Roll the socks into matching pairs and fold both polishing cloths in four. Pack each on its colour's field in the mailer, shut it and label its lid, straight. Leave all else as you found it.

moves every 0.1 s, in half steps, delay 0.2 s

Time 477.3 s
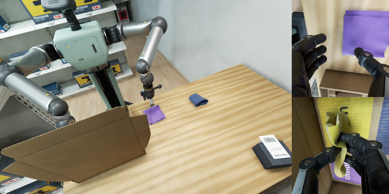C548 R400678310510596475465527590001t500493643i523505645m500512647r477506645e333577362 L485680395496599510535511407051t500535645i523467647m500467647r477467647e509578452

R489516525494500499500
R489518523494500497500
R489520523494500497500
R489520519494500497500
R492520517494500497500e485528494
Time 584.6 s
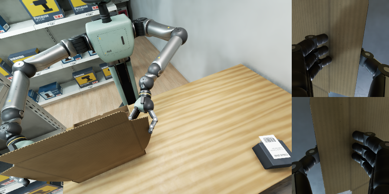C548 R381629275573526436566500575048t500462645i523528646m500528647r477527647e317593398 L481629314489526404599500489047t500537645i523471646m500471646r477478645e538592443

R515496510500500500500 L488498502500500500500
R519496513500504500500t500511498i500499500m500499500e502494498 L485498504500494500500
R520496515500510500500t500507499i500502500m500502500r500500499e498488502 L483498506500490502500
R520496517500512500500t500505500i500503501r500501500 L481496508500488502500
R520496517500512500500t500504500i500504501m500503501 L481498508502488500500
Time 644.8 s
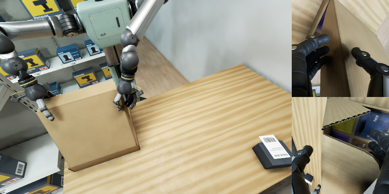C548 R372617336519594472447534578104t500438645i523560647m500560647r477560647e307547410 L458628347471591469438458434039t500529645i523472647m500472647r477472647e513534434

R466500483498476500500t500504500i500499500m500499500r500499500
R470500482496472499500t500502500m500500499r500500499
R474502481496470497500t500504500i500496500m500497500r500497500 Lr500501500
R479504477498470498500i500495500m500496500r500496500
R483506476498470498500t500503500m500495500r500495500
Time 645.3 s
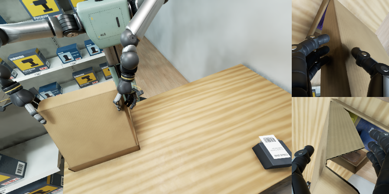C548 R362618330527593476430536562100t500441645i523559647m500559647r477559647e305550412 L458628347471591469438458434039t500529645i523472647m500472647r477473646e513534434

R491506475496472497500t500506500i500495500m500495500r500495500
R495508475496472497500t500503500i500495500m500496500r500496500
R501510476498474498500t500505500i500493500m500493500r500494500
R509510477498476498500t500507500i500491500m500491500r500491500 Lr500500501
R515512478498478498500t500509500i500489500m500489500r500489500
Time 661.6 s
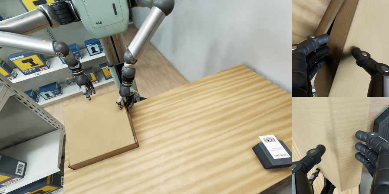C548 R392646388509595471471531591054t500463645i523535647m500535646r477535646e319546396 L447662374472591469440458432040t500530645i523472647m500472647r477472646e515545428

R505514495510500503500
R503512496502500500500
R500510500486500496500
R500510500477500493500 Lr500500501
R502510500475500493500
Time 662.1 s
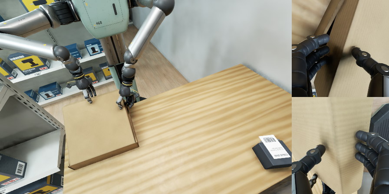C548 R392650386508596474470527591055t500463645i523536647m500535647r477535646e320548395 L447662374472591469440458432040t500530645i523472647m500472647r477472646e515545428

R503508496477500493500
R503508494479500493500
R503506494485500494500 Lr500500499
R502502498492500497500
hold
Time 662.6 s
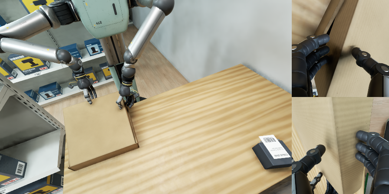C548 R392653384513589457472545585055t500463645i523536647m500536646r477536646e317553398 L447662374472591469440458432040t500530645i523472647m500472647r477472647e515545428

L502498502
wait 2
R504500499r500499500 L512494504498500500500e517506508
R506500497r500499501 L524490503496500501500e536514517
R509498495m500499500 L532490502496500503500e549524525
R509498493 L534490502495500505500e549522527
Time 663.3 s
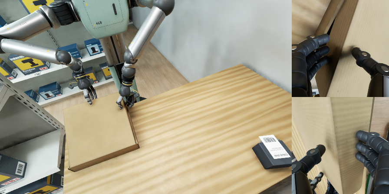C548 R392653384514588455473547584055t500463645i523536647m500536646r477536646e316554399 L448661374472590468440457433040t500530645i523472647m500472647r477472646e516546429

R509498491r500498500 L534494502495500505500e537514523
R507498491 L533496498493500505500e532506520
R507498491 L531498496493500505500e533512523
R507500493 L529502494491500507500e537526527
R509500493 L531510492489500511500e540542533
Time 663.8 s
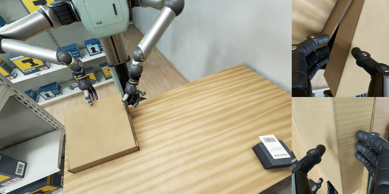C548 R395653381514588455473547584055t500463645i523536647m500535647r477536647e318553397 L458659374468587463442451435040t500530645i523472647m500472647r477472646e530550437

R509498491 L534520490486500512500e536544533
R509498491 L532528488486500512500e527540528
R507500491r500499499 L526532485486500512500e517544522
R508498489 L520532484486500512500e512544520
R507498491r500499499 L514530484487500510500e504544515
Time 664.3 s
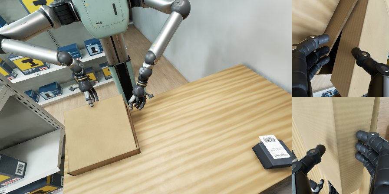C548 R397653378514588456473547584055t500463645i523536647m500535647r477535647e320553396 L465664370459579454447439441040t500530645i523472647m500472647r477472646e539561445

R507498491r500501500 L510528485489500509500
R507500491 L508526487489500509500
R507500493 L506526487489500509500
R507498495i500499500 L504526488491500509500
R505498493e509494495 L502526488493500507500
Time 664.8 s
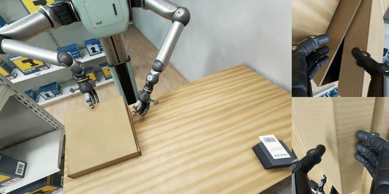C548 R398653375514588455473547584055t500463645i523536647m500535646r477535646e321553395 L468672365453571447452429448040t500530645i523472647m500472647r477472646e539570447

R503500494 L501522490493500505500
R502500498 L499512494496500503500
hold
Ri500498500m500501500
hold
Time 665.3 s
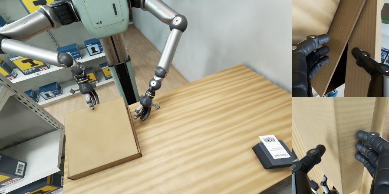C548 R399653373514588455473547584055t500463645i523536647m500535646r477535646e323552394 L468678362449565443457424452040t500530645i523472647m500472647r477472646e536578448

hold
Rm500500501 L496502501
Rm500499500 L488504498
Rm500499500 L484508498
L486510496
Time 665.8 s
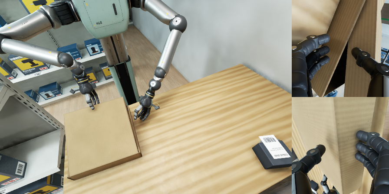C548 R399653373514588455473547584056t500463645i523536647m500536647r477535646e323552394 L467679362449565443457424452040t500530645i523472647m500472647r477472646e536578448

Ri500498500 L486510498
L486512498
L488514498
L486516498
L488516498
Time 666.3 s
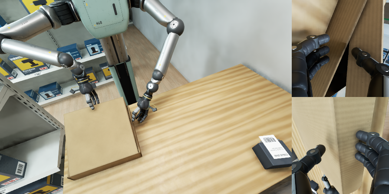C548 R399653373514588455473547584055t500463645i523536647m500536647r477535646e323552394 L463682360449565443457424452040t500530645i523472647m500472647r477472646e532582446

L490518501
Ri500498500 L494518501
L498518500
L500516502
L499512504t500501501
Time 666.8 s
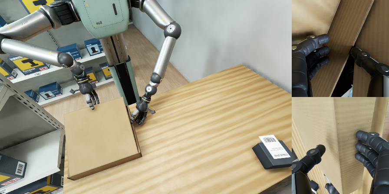C548 R399653373514588455473547584055t500463645i523536647m500536647r477535646e323552394 L461687359449564443457424452039t500529644i523472647m500472647r477472646e528586445

L499512504t500500501
hold
Lt500497500
Lt500496500
Lt500495500
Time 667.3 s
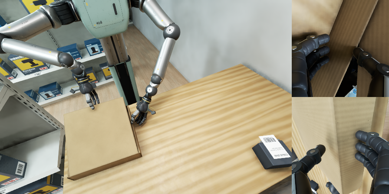C548 R399653374514588455473547584055t500463645i523535647m500536647r477535646e323552394 L461688360448563442458423453042t500532645i523472647m500472647r477472646e527587446

hold
Ri500499500 Lt500495500
L498508502t500494500
R500504500
R500508498 Lt500493500
R500512498500502500500
R503514496
R503516494i500499500 Lt500493499
R503516490
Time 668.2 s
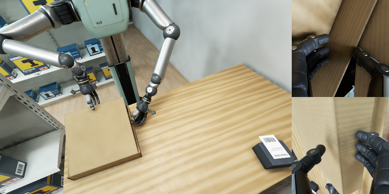C548 R399655373513589456473546585055t500463645i523535646m500536647r477535646e324553393 L461688360448563442458422453041t500531645i523472647m500472647r477472646e527587446

R503516490i500499500
R503516490
R503516490
R504514488 Lt500493499
R505514491
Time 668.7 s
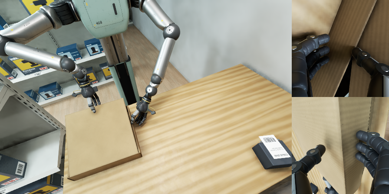C548 R400660371513589456473546585056t500463645i523536646m500537647r477537646e325556393 L461688359448563442458422453040t500530645i523472647m500472647r477472646e527587446

R505516495496500497500m500498500r500498501
R504516497494500497500
R504514497494500497500m500497500
R504512499494500497500r500497500
R504510499494502497500i500497500
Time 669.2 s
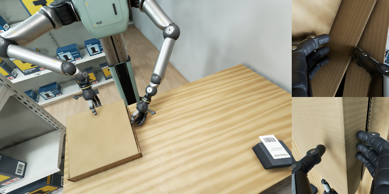C548 R400664370514588454473548584056t500463645i523536647m500537647r477537647e325558393 L461688359449563442458423453040t500530645i523472647m500472647r477472646e527587446

R504506497r500496500
R504502497496500497500m500496500
Lt500493499
hold
Ri500497500
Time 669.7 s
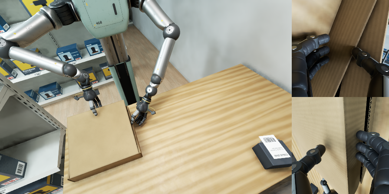C548 R400666371515587452474550582056t500463645i523536647m500536647r477536647e324560394 L461688359449563442458423453040t500530645i523472647m500472647r477472646e527587446

Rr500496499
R507500493
R507502491
R507502491
R507504495
R507504495r500497500
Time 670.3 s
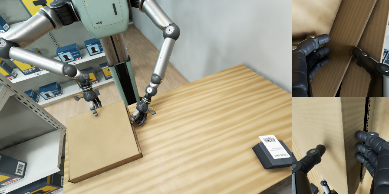C548 R400666370515587452474550582055t500463645i523535647m500535647r477535646e324560393 L461688359449563442458423453040t500530645i523472647m500472647r477472646e527587446

R507506495m500497499
R507506495i500499500
R505506495
R504504497 Lt500492499
hold
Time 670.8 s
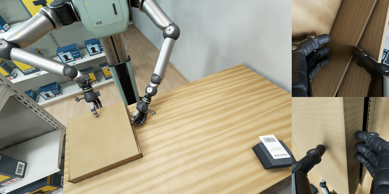C548 R400668369515587452474550582055t500463645i523535647m500535646r477535646e325561393 L461688359449563442458423453040t500530645i523472647m500472647r477472646e527587446

Rm500498500
hold
Rr500497501
R506500497
R506504497 Lt500493499
R506506497i500499500
R507508495m500498500r500497500
R505510495i500499500m500498501
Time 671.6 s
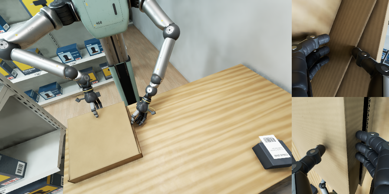C548 R400669369515587452474550582055t500463645i523535647m500535646r477536647e325561393 L461688359449563442458423453039t500529645i523472647m500472647r477472646e527587446

R504510497
R504510497i500499500
R504510499
R504510499
R504508501e499514504
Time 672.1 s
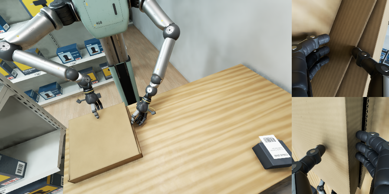C548 R400673369515587452474550582055t500463645i523535647m500536647r477536647e326563393 L461688359449563442458423453039t500529645i523472647m500472647r477472646e527587446

R502504500m500497499r500496499e495512505
R502500498e500506502
Re502504500
hold
R504498497i500500499m500498500
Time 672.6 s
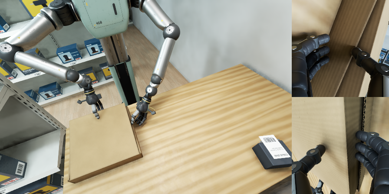C548 R400674370515586452474550582055t500463645i523535647m500535647r477535646e325565394 L461688359449563442458423453039t500529645i523472647m500472647r477472646e527587446

R504498499500500500500i500500499
R502498500502500500500i500501500
R502498500504500501500i500500501m500499500r500497500
R500498502506500501500
R499498504506500503500t500501500
